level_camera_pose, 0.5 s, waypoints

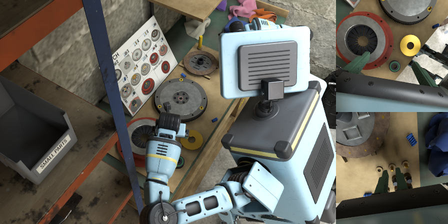R 329 1179 1144, 0 100 0, 54 0 84, 20. L 12 1065 629, 4 94 34, 99 0 -11, 110. Base. Camera 1237, 0 82 57, 100 0 0
R582795536500600500554500584020 L503766407504594534599500489110 B500500500

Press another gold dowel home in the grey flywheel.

R582798536500600500554500584020
